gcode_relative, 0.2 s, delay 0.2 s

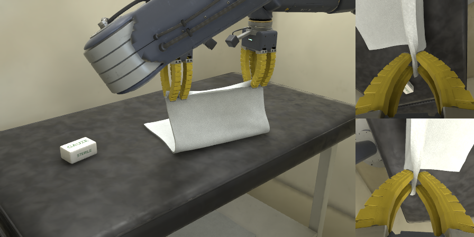R 476 108 148, 0 0 -100, 100 -1 0, 5. L 478 356 148, 0 0 -100, -100 1 0, 5. Camera -363 757 474, 83 -40 -38, -44 -90 0

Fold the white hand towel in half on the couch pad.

T1 G91 G1 X20.4 Y-4.7 Z-15.9 A0.0 B0.0 C0.0 S6.3
T2 G91 G1 X19.5 Y-4.1 Z-16.0 A0.0 B0.0 C0.0 S5.0
